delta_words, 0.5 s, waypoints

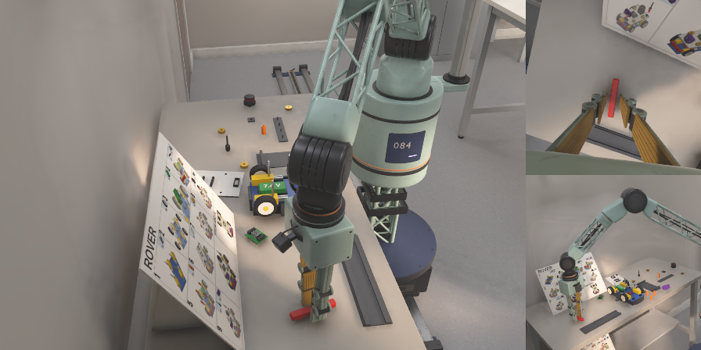R 82 764 626, 0 100 0, -35 0 94, 33. Base. Camera 798, -2 58 81, 100 3 0

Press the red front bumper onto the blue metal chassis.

R down 1 tipaway 0 close 33 B500500500
